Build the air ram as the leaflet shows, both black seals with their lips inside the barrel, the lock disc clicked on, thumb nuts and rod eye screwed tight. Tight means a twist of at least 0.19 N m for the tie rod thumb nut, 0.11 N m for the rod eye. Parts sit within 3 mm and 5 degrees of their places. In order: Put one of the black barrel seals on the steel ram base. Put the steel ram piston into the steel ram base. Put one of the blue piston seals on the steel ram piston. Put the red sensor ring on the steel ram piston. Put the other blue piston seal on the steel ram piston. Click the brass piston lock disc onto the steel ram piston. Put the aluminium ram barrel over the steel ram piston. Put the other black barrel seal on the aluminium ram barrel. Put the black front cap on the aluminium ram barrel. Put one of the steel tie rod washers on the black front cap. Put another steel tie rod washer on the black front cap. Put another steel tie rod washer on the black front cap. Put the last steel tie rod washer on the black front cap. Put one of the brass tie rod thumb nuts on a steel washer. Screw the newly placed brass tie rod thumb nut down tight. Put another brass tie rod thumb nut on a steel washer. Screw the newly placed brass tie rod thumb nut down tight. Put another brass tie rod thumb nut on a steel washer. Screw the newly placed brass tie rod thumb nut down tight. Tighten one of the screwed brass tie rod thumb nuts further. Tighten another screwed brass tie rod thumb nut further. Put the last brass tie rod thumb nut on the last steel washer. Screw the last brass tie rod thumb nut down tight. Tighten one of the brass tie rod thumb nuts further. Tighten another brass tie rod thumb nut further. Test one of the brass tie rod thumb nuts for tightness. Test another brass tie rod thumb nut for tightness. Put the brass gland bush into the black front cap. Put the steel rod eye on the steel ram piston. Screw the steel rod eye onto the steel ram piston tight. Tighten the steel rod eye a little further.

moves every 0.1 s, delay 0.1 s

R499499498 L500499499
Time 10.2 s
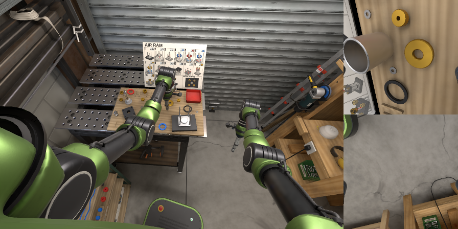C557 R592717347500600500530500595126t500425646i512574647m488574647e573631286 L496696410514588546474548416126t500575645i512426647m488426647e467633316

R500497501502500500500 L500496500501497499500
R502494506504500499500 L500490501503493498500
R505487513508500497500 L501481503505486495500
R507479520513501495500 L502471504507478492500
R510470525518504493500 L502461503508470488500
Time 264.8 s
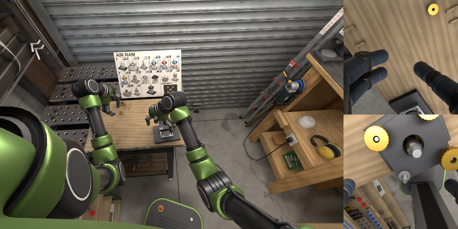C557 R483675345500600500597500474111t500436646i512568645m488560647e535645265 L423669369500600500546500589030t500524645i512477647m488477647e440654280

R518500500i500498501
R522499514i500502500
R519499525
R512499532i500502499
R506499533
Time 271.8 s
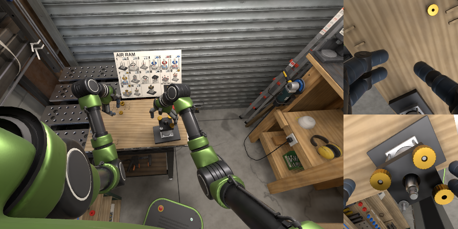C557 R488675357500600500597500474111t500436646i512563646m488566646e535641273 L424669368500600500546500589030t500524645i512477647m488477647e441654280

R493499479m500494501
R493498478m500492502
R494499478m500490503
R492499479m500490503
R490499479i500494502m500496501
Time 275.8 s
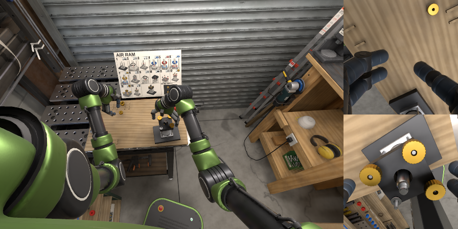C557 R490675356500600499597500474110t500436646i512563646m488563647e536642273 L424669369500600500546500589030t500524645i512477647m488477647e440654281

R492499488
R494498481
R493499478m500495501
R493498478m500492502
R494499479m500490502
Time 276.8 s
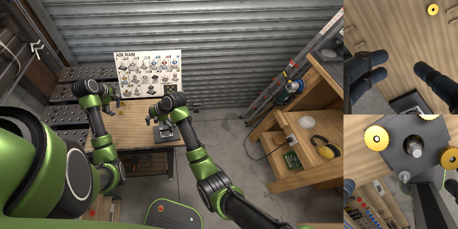C557 R483675345500600500597500474111t500436646i512568645m488560647e535645265 L423669369500600500546500589030t500524645i512477647m488477647e440654281

R519500500i500498501
R522499514i500502499
R519499525i500503499
R512499532
R506499533
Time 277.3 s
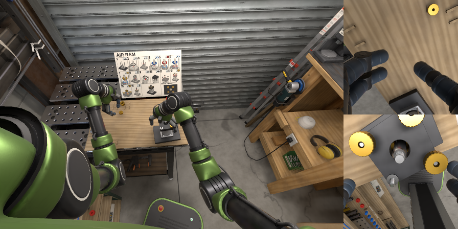C557 R489675348500600500597500474109t500436646i512562647m488563647e537646266 L424669369500600500546500589030t500524645i512477647m488477647e440654281

R497499525
R490499514
R489499499
R492499488
R494498481m500498500
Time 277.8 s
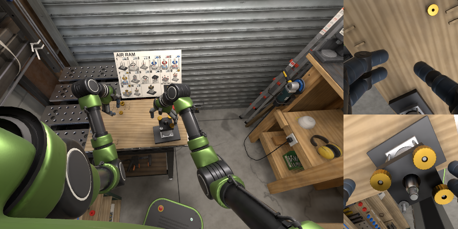C557 R488676357500600499597500474110t500436646i512562647m488565647e535640274 L424669368500600500546500589030t500524645i512477647m488477647e441654280

R493499478m500495501
R493498478m500491502
R494499479m500489502
R492499479m500490502
R490499479m500496501
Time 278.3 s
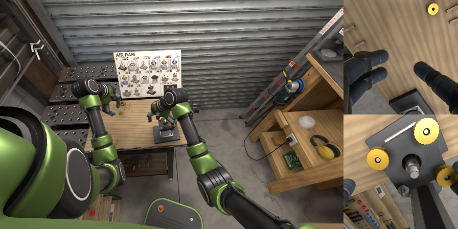C557 R485675350500600500597500475113t500436646i512569645m488564646e535644269 L423669369500600500546500589030t500524645i512477647m488477647e440654280

R491499480i500490502m500501500
R496499483i500488503m500503500
R508499491i500489502
R519500500i500497501
R522499514i500502500
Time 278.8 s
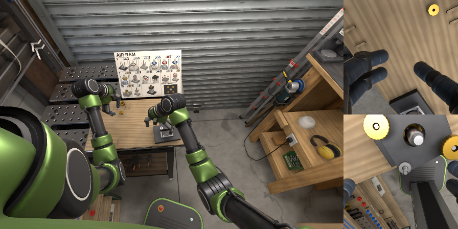C557 R484675343500600500597500474108t500436646i512560647m488562647e536646264 L424669369500600500546500589030t500524645i512477647m488477647e441654281

R519499525
R512499532
R506499533
R497499525i500501500
R490498513
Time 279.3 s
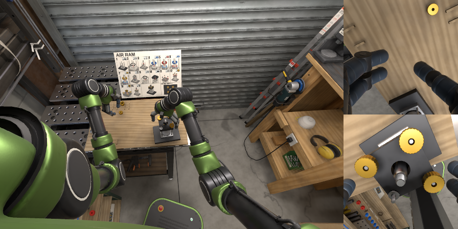C557 R490676353500600499597500474109t500436646i512562647m488563647e536643271 L423669369500600500546500589030t500524645i512477647m488477647e440654281

R489499498
R492499488
R494499482
R493499479m500494501
R493498478m500491502
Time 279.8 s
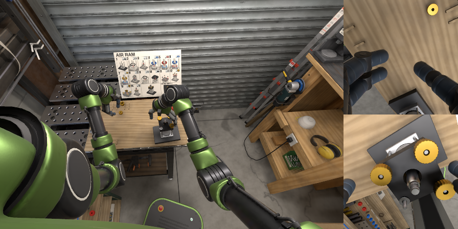C557 R487676354500600500597500475113t500436646i512563647m488570645e535642272 L423669368500600500546500589030t500524645i512477647m488477647e440654280

R494499479m500490502
R492499479m500490502
R490499479i500493501m500495501
R491499480i500490502m500501500
R496499483i500488502m500503499
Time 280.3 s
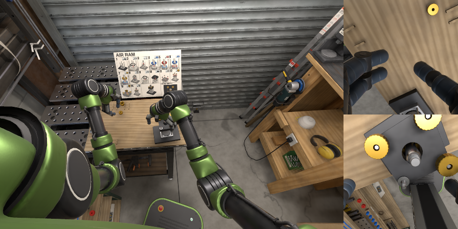C557 R484675347500600500597500474112t500436646i512571645m488560647e535645266 L423669369500600500546500589030t500524645i512477647m488477647e440654280

R508499491i500489502
R518500500i500498501
R522499514i500502500m500501500
R519499523
R511499519i500502499
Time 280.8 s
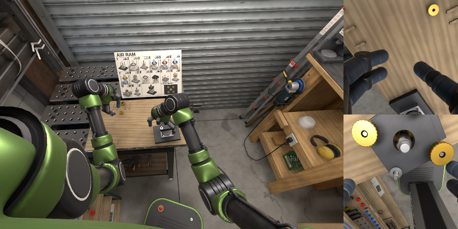C557 R487675345500600500597500474108t500436646i512561647m488563646e537646265 L424669369500600500546500589030t500524645i512477647m488477647e441654281

R505499510i500502500
Ri500501500
hold
hold
hold
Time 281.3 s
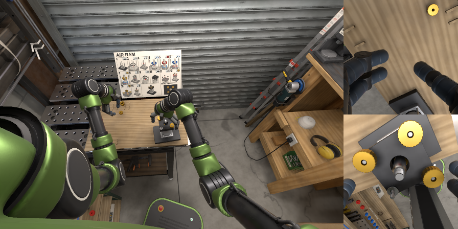C557 R490675350500600500597500474110t500436646i512563647m488563646e537644268 L424669369500600500546500589030t500524645i512477647m488477647e441654280

R502500511
R502500523
R496499523
R490499514
R489499499
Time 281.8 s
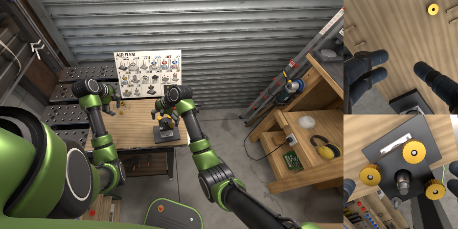C557 R490675356500600499597500474110t500436646i512563647m488563646e536642273 L424669369500600500546500589030t500524645i512477647m488477647e440654281

R492499488
R494498481
R493498478m500495501
R493498478m500491502
R493499479m500489503
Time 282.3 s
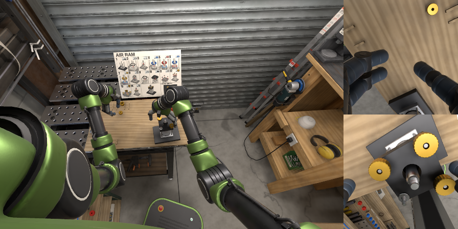C557 R486675353500600500597500474113t500436646i512563647m488570645e534642271 L423669368500600500546500589030t500524645i512477647m488477647e440654280

R492500479m500490503
R490499479i500493502m500495501
R492499480i500490503m500501500
R496498483i500487503m500503499
R508499491i500489502
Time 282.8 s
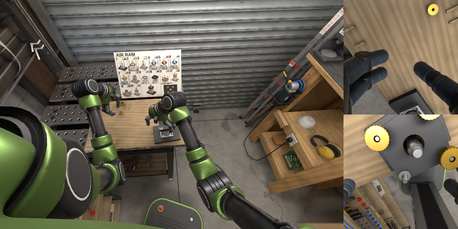C557 R483675345500600500597500474111t500436646i512568646m488560647e535645265 L423669369500600500546500589030t500524645i512477647m488477647e440654281

R518500500i500497501
R522500514i500502500
R519499525i500504499
R512499532
R506499533
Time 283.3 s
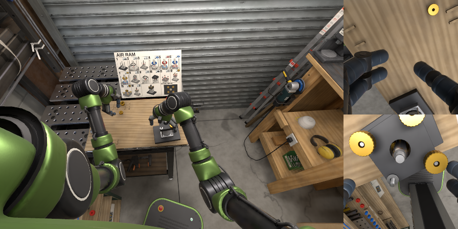C557 R489675348500600500597500474109t500436646i512561647m488562647e537646266 L424669369500600500546500589030t500524645i512477647m488477647e440654281

R498499525
R491498514
R490499499
R492499488
R494499481
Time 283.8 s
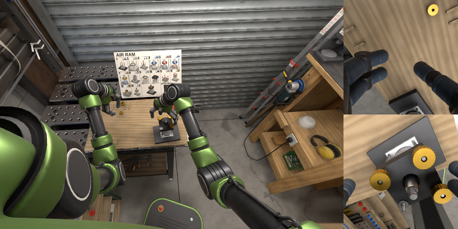C557 R488675357500600499597500474111t500436646i512563646m488565646e535641274 L424669368500600500546500589030t500524645i512477647m488477647e441654280

R493499478
R493499478m500492502
R494499479m500490503
R493499479m500491503
R490499479i500494502m500495501
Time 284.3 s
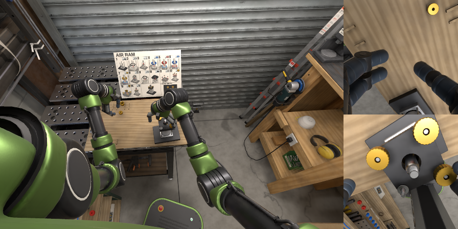C557 R485675349500600500597500475113t500436646i512569645m488563647e535644268 L423669369500600500546500589030t500524645i512477647m488477647e440654280

R491499480i500490503m500501500
R496499483i500489503m500503499
R507498491i500490502
R517496498i500497501
R519489506i500502500
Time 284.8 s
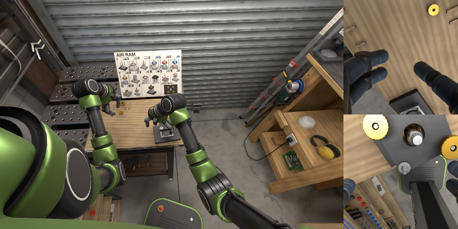C557 R484675343500600500597500474108t500436646i512561647m488562647e536646264 L424669369500600500546500589030t500524645i512477647m488477647e441654281

R516484510
R509481510
R505481509
R502486505
R502490503
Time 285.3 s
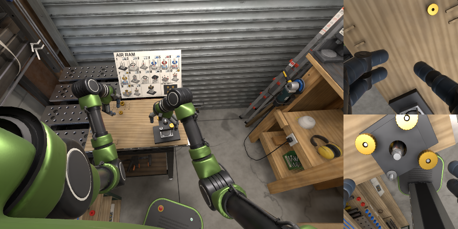C557 R489669347500600500597500474109t500436646i512562647m488563647e536645267 L423669369500600500546500589030t500524645i512477647m488477647e440654281

hold
hold
hold
hold
R500499499
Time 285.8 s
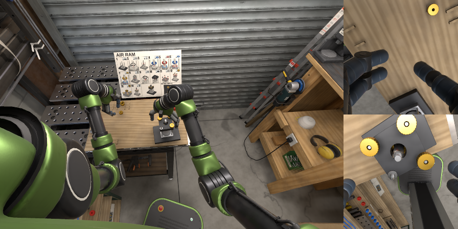C557 R489667348500600500597500474109t500436646i512562647m488563647e536644269 L424669369500600500546500589030t500524645i512477647m488477647e440654281

hold
R504497496 L504497498
R512493491500502500500 L511493497
R526490483500505500500 L524490495500501500500
R541489473500509500500 L539489493500502500500
